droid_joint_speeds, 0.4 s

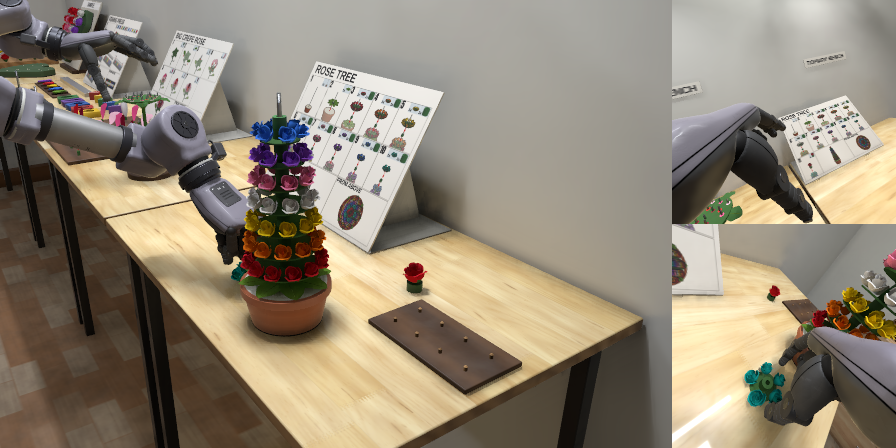R joints 9 0 55 -42 -53 89, 472 -354 36, 4 2 -100, 42 -91 0, 37, tips 15 11 125, 24 82 126, 5 43 74, -11 40 66, -27 38 60. L joints -15 -7 117 43 -41 -30, 462 115 257, 45 -49 -75, -82 11 -56, 96, tips 15 12 123, 26 -105 124, 5 -106 125, -16 -106 122, -40 -102 103. Torso joints 587. Base. Camera 101 -1149 468, 52 76 -39, 83 -56 0

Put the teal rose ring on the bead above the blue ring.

[0.08, 0.01, -0.27, -0.09, 0.14, 0.15, 0.61, 0.000, 0.000, 0.000, 0.000, 0.000, 0.000, 0.000, 0.000, 0.000, 0.000, 0.000, 0.000, 0.000, 0.000, 0.000, 0.00, 0.00, 0.00, 0.00, 0.00, 0.00, 0.00, 0.000, 0.000, 0.000, 0.000, 0.000, 0.000, 0.000, 0.000, 0.000, 0.000, 0.000, 0.000, 0.000, 0.000, 0.000, 0.000, 0.000, 0.000, 0.000]
